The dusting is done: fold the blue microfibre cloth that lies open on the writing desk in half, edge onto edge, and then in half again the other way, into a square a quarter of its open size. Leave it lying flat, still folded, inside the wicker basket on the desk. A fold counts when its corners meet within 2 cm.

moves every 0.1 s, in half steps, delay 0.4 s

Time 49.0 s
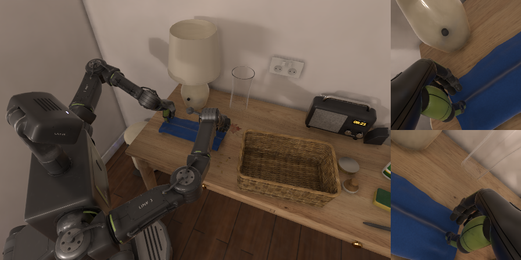C548 R519703434499600500548500588017t516532623i521563625m504565625r488564621l472565610e485657338 L463704457500600500454500411015t515467624i521438625m504437625r487437621l473435609e385646474

Rt501505499i500497500m500498500
Rt499488504i500506502m500502501
R499498498500502500500t499485503i500510501m500508501r500505500l500505500 L498498501t500507500i500494500m500493500r500493500l500493500
R507504506500504500500t499482502i500513501m500511501r500509500l500509500 L501504513502498499500t500509500i500492500m500491500r500491500l500491500
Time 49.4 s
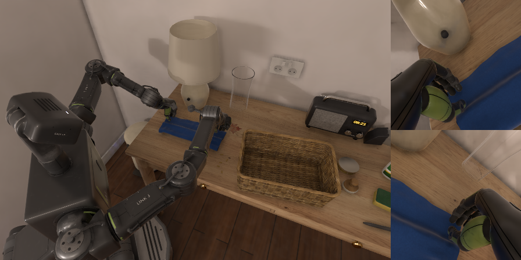C548 R519703435500600500548500588000t516543620i521557623m504560624r488563621l472565610e483657341 L463704458500600500453500412016t515468624i521437625m504437625r487437621l473435609e385647474

R514510511502506499500 L502510523502496499500
R509516509502506499500r500504500 L502516519
R503518501t500498500 L500518504
R500518496 L498518496
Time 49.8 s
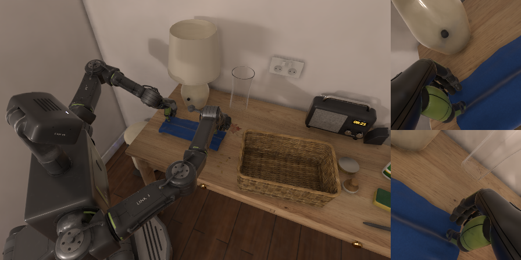C548 R520704435500600500549500587024t515528624i521567625m504567625r488568621l472570610e482658343 L463704459500600500454500411027t515474624i521432625m504432625r487431621l472430609e384647474

R498518496 L498518496
R498518496 L499518498
R499514498 L499514498
R499508498 L499508498
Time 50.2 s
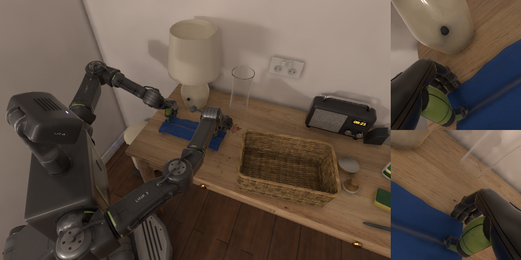C548 R522708437500600501551499586034t515522624i521571625m504571625r488572621l472574610e481660345 L464709462500600501455500411034t515477624i521429625m504428625r487428621l472426609e384649474

R499506498 L499508498m500500501
R499506498 Li500499501
hold
Lt501501501
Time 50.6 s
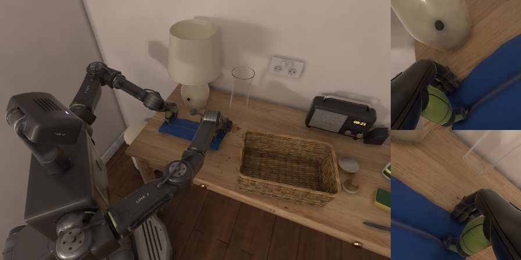C548 R522711437500600501551499586034t515522624i521571625m504571625r488572621l472574610e480662345 L464711462500600501455501411033t515477624i521429625m504429625r487428621l472426609e385650475

Lm500499501
Rt500504501i500495500m500495500r500496500l500496500 Lt501496501i500506500m500504501r500505500l500505500
Rt500504500 Lt501495500m500505500
Rt500505500i500495500m500495500r500496500l500495500 Lt501494500i500507500m500506500r500505500
Rt500506500i500495500m500495500r500496500l500494500 Lt501492500i500507500m500506500r500505500l500505500
Ri500495500m500495500r500496500 Li500507500m500505500r500505500l500505500
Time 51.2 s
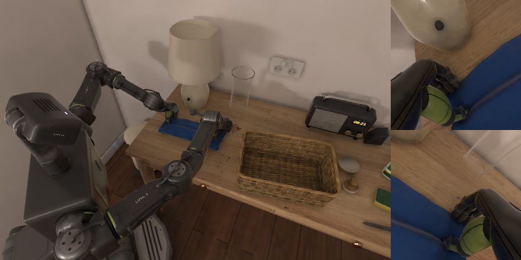C548 R522711437500600501551499586033t515523624i521570625m504570625r488571621l472573610e480662345 L464711462500600501455501411033t514477625i521430626m504430626r487429621l472427609e385650475

Rt500506500i500495500m500495500r500496500l500494500 Lt501498499i500507499m500505500r500505500l500505500
Rt500507500i500494500m500495500r500496500l501494500 Li500507499m500505500r500505500l500506500
Rt500505499i500494500m500495500r500496500l501494500 Li500507499m500505500r500505500l500506500
Rt500502499i500494500m500495500r500496500l500494500 Li500505500m500505500r500505500l500506500
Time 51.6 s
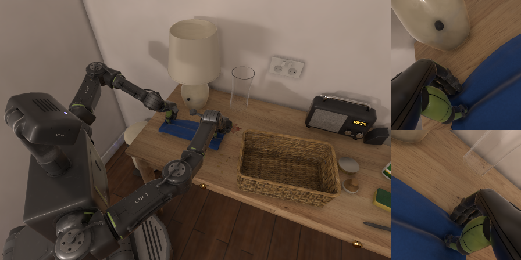C548 R521711436500600501551499586023t515525625i521563626m504564625r488565621l472566610e480662345 L464711462500600500455501411021t514474625i521439626m504438625r487436622l472434609e385650475

Ri500494500m500494500r500496500l500494500 Li500505500m500505500r500505500l500506500
Ri500493500m500494500r500496500l500494500 Li500505499m500505500r500505500l500506500
Ri500493499m500494500r500495500l500494499 Li500506499m500505500r500505500l501506500
Ri500493498m500494499r500495500l500494499 Li500505499m500505500r500505500l501506500
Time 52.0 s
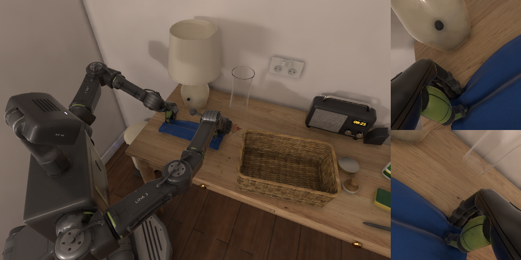C548 R521711437500600501551499586015t514527625i521557626m504558626r488561621l473559610e480662345 L464711462500600500455501411015t514475624i521446625m504444625r487442622l472441610e385650475

Rm500493499r500495500 Lm500505500r500505500
Rt501511498i499494498m500497498r500492500 Lt501489498i499504498m500501499r500505500
Rt503527491i498487494m500494496 Lt503472492i498512495m500505497
Rt505541482i498479490m501491494 Lt505458483i497518490m501509494
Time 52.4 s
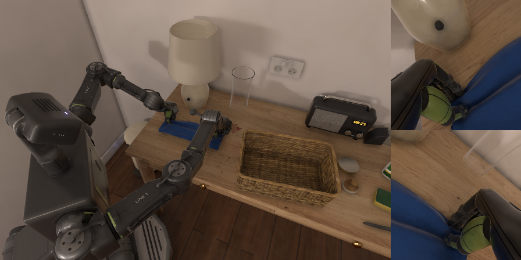C548 R521711437500600501551499586010t514526625i521550625m504551626r488554622l472550609e480662345 L464711462500600501455501411010t514476624i521451625m504450625r487449622l472450610e385650475

Rt506542479i499477488m501490494 Lt506456480i498520489m501511494
Rt506541480
Ri498477488m501489495 Lt505459480i497523488m500511495
Rt505541479i497477487m501488494 Lt505459479m500512494
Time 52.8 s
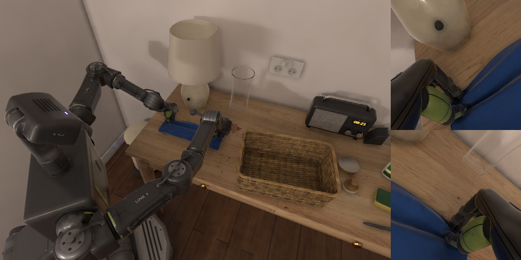C548 R521711437500600501551499586003t514531624i519548625m504549624r488547622l472549609e480662345 L464711462500600500455501411003t515470624i520452625m505451624r487453622l473451610e385650475

Rt505542479 Lt505458479m501513494
Rm503487494 Lt506457478
hold
Ri496476487
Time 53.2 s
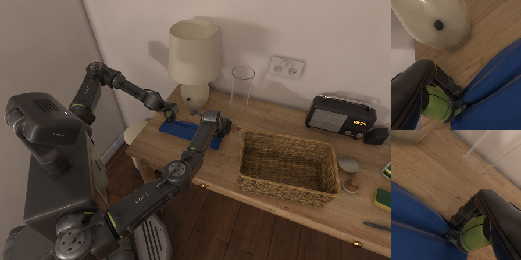C548 R522711437500600501551499586001t515532624i521548625m503548625r488547622l472549609e480662345 L464711462501600501455501411002t515469624i521453625m503453624r487453622l473451610e385650475

hold
Rt505542478
Rm503488493
hold
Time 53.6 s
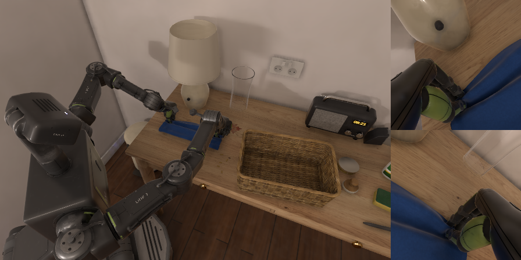C548 R522711437500600501551499586000t516533624i521549625m503548626r488547622l472549609e480662345 L464711462500600501455501411002t515469624i521452625m504453625r487453622l473451610e385650475

hold
R498498496 L497500497
R498488495498500501500 L496490495
R496470491 L493472490498500501500t505457478
R493450484498500501500 L491450484496500502500e492480497
R489436474496500502500 L489436474496500502500
R484430468495500502500 L486430469496500502500
R481430462495498504500 L482432464495498502500
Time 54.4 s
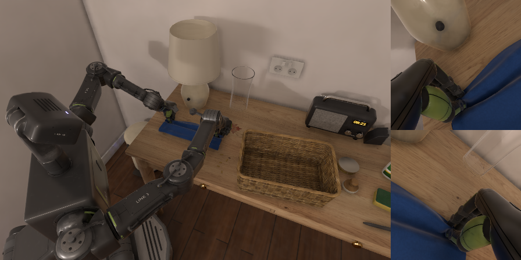C548 R521709436500600500551500586000t516533624i521549625m503548626r488547622l472549609e481660344 L463709461500600500455500411001t515468624i521452625m504453625r487453622l473451610e384649475

R480434459493494505500 L478434460493496503500
R477440453493492503500 L478440455492496506500
R476444450491492504500 L476444451492494506500
R476448445492492506500 L474450446493494503500
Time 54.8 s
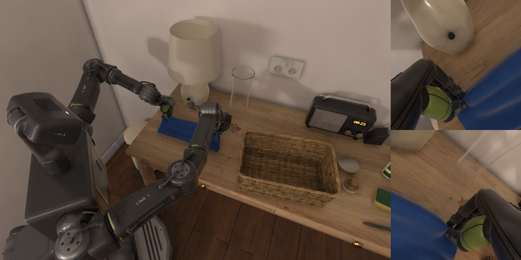C548 R518693429498600497550504586000t516533624i521549625m503548626r488547622l472549609e486652337 L460694454499600496456496410001t515468624i521452625m504453625r487453622l473451610e383644474

R472454442492492506500 L472454440493494503500e512464488
R472464440493494505500 L472462440493496505500
R472470442495498502500 L473472444493498505500
R479480452495500502500 L477482453
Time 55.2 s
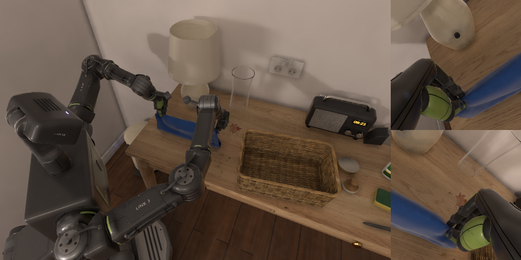C548 R512682418495599491545511589000t516533624i521549625m503548626r488547622l472549609e489644329 L454682443496599490460490409001t515468624i521452625m504453625r487453622l473451610e385639472

R483488466 L483488466496500502500
R489494481 L489492481
hold
R498498496
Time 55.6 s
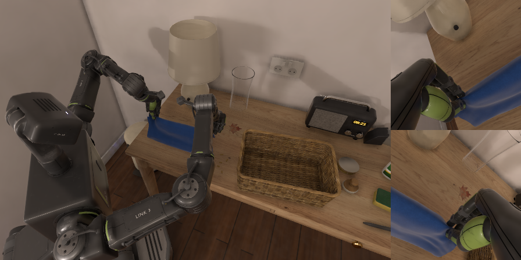C548 R508677408494599487543514589000t516533624i521549625m503548626r488547622l472549609e493640318 L449677433495599487462486409001t515468624i521452625m504453625r487453622l473451610e388632470

hold
hold
hold
hold
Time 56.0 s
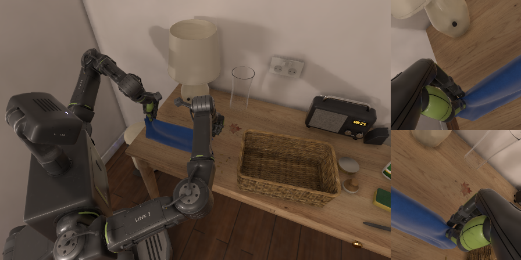C548 R506676406494599486543515589000t516533624i521549625m503548626r488547622l472549609e493640316 L448677431494599486462485409001t515468624i521452625m504453625r487453622l473451610e388632470

L500498496
hold
hold
hold
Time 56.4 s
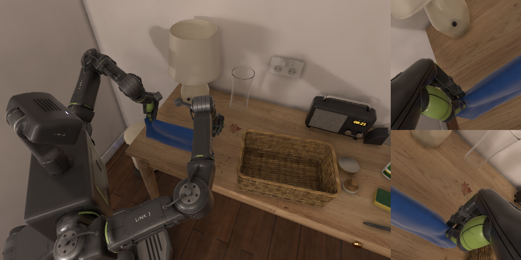C548 R506676405493599486543515589000t516533624i521549625m503548626r488547622l472549609e493640316 L448677431494599486462484409001t515468624i521452625m504453625r487453622l473451610e388632470

hold
hold
hold
hold
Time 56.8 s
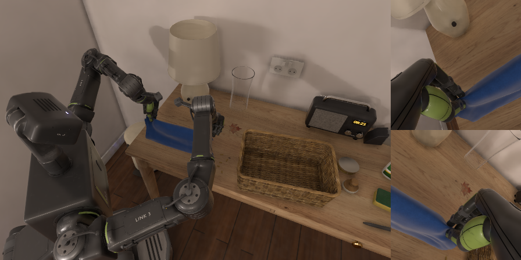C548 R506676405493599486543515589000t516533624i521549625m503548626r488547622l472549609e493640316 L448677431494599486462484409001t515468624i521452625m504453625r487453622l473451610e388631470

hold
hold
hold
hold
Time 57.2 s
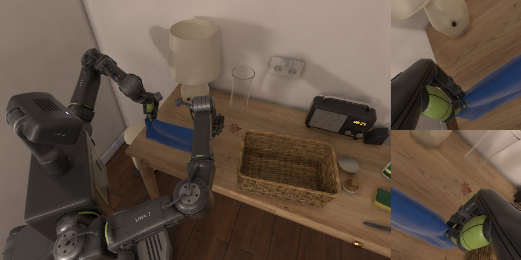C548 R506676405493599486543515589000t516533624i521549625m503548626r488547622l472549609e493640316 L448677431494599486462484409001t515468624i521452625m504453625r487453622l473451610e388631470

hold
R499516498 L499516498
R501534502 L500534500
R506548513507500497500 L505546511509500496500
R511548526518500492500 L511548526518500492500
R518542540524500490500 L518544540522500490500
R523534551526500489500 L523534551524500490500
R522532556525502487500 L522532556527502488500e494518507
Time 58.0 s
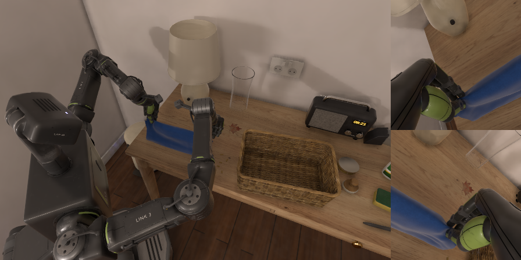C548 R507683407494599488543513589000t516533624i521549625m503548626r488547622l472549609e494643316 L449683432495599488462487409001t515468624i521452625m504453625r487453622l473451610e389634470

R523532553527504486500 L522532554529502487500e498516505
R523530551528508485500 L522530549529504487500
R523530547530510484500 L521528548529506487500
R519530542530510484500 L517530543528508485500
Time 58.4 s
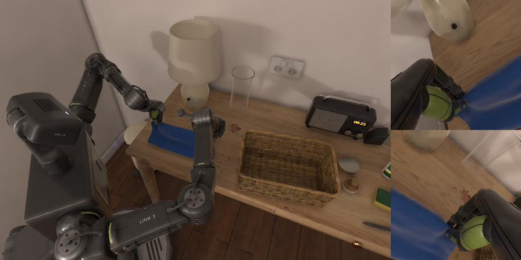C548 R511691417501600504543496590000t516534624i522550625m503548626r488547622l472549609e495651318 L453691442501600503461503408001t515468624i521451625m504452626r487453622l473451610e389639472

R513534534525508487500 L513534536527506486500
R509536525507506495500 L510536524509504496500
R507538516491502504500 L507536516489502505500
R505530511486500508500 L503530512484500507500
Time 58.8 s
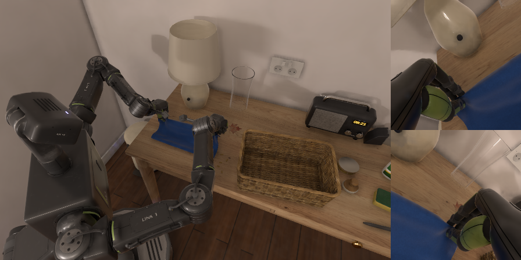C548 R517698428513596523547474585000t516535624i522550626m503549626r488547622l472549609e495659321 L459698454511597523459526413001t515467624i521450625m504452626r487453622l473451610e389644473

R502520504490500507500 L502520504489500505500
R500508500495500504500 L502508499495500502500
L499500498
hold
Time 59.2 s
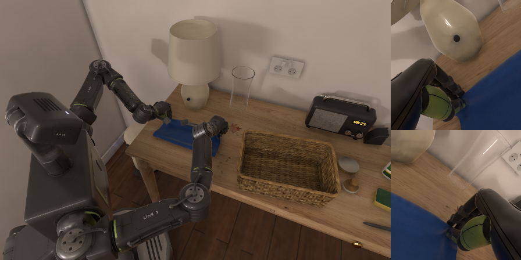C548 R519707434514596523549473583000t516535624i522550626m503549626r488547622l472549609e492662327 L461707459512596524457527414001t515466624i521450626m504451626r487453622l473451610e387648474

hold
hold
hold
R499492494510502493500 L498494495511500495500e514492496
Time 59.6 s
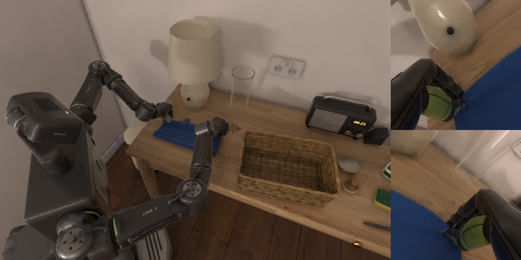C548 R519708435512597521549476584000t516535624i522550626m503549626r488547622l472549609e491663328 L461709459511597521456524413001t515466624i521450626m504451626r487453622l473451610e387648474

R499486492520502487500t504539480 L497488493522500490500t505460480
R496486491522500486500t503528488i498486494m502496496r499507501l498507502 L498484490523500488500t503471488i498513494m501504496r499493501l498494501
R497488493519500489500t500503498i500509501m500514499r499517502l498516502 L497486493519500489500t500496498i500492500m500486499r499483501l497485501
R499492498512500493500t499484501i499521501m500522500r499527501l499523501 L497492499513500494500t500516501i500477500m500478500r499476500l499472500
R499496503t499479501i499524499m500524500r500519500l502522499 L499498503t500521501i502477499m500476500r500478499l501478499
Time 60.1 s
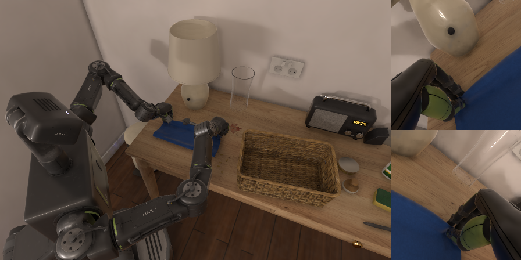C548 R519707434515595526549470582000t516535624i522550626m503549626r488547622l472549609e493664325 L461708459513596526457530415000t515466624i521450626m504451626r487453622l473451610e389647474

R500496504t499479501i499520497m501516499r501510498 L502498504t500520501i501480498m500484499r501487499
Rt500492500i500509498m501507499r501506499l502507499 Lt500508500i500492499r501493499l502495499
R500496500t500499500i500502500 L500496500t500501500i500499500m500498499r501497500
R500494500i500499501 L500494500
